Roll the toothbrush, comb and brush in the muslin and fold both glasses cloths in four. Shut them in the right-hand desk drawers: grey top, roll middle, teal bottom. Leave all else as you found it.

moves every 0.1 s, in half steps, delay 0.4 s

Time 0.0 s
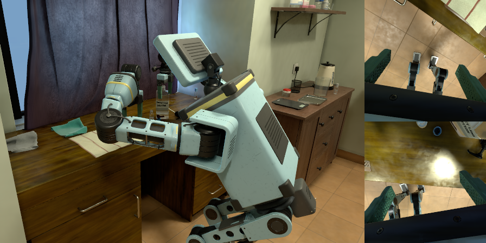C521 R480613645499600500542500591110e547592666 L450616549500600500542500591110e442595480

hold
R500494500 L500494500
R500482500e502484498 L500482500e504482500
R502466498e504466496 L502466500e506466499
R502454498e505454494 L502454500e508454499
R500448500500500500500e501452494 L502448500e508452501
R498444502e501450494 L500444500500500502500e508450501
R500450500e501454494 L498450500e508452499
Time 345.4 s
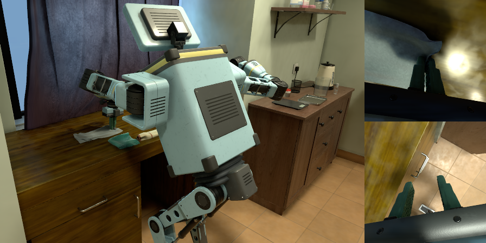C521 R587621692502596527600500494040e630591619 L407660627494600494568509573004e404575559

hold
L500492496502500498500
L499474494504500496500e485476483
L493466491504500496497e484472480
L491468487e486472479
L489470487
L489472489500500498505
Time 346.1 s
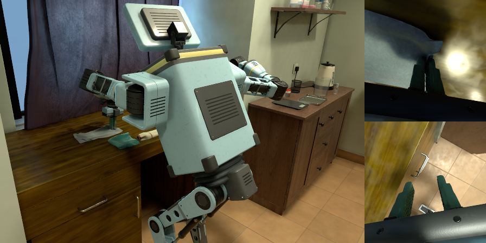C521 R586621692502596527600500494040e630591619 L407657626495600495568507573002e403573558

L491484493
L496494498
hold
hold
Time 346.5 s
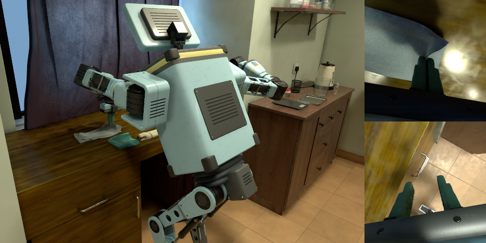C521 R586621692502596527600500494040e630591619 L405651624496600496568506573002e400568554

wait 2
L507508507
L515518513
L521522516
L521520516
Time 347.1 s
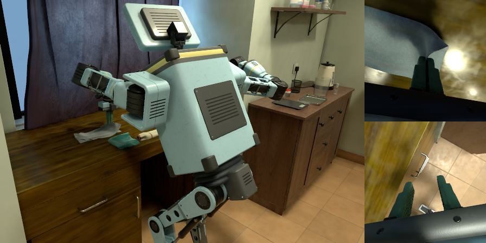C521 R586621692502596527600500494040e630591619 L404650623497600496568505573002e400568553

L515518511
L507516509
L503516506
L504516504
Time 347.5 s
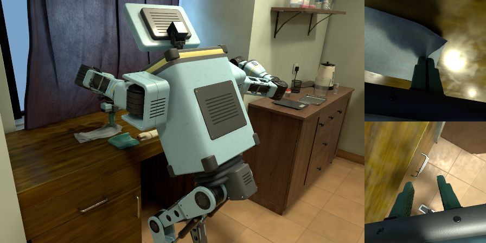C521 R586621692502596527600500494040e630591619 L408654626497600496569505573002e402571557

L504510502
hold
hold
hold
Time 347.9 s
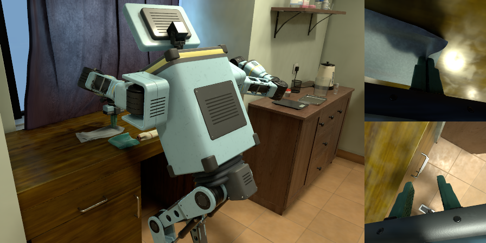C521 R586621692502596527600500494040e630591619 L409657628497600496568505573002e403574559

L498500500500500500532
hold
hold
hold
hold
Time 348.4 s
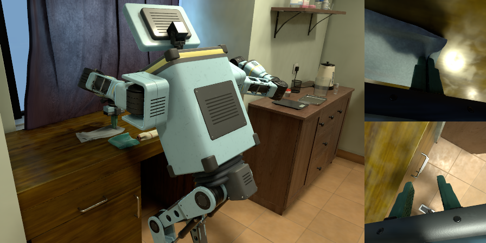C521 R586621692502596527600500494040e630591619 L409658628497600496569505573010e404574559

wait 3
L500492498504500496500
L496486498509500493500
L491490493
L487502489
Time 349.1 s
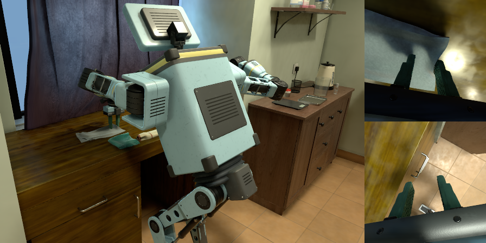C521 R586621692502596527600500494040e630591619 L409658628497600496568505573034e404574559

L491504493
hold
hold
L502506496498500502500e504494502
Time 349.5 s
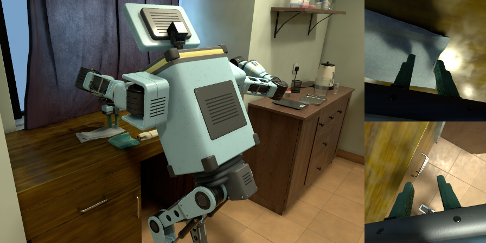C521 R586621692502596527600500494040e630591619 L408656627500600500569500573034e400573555

L507510495
L508512497498500504500
L506512497496500504500
L504510496
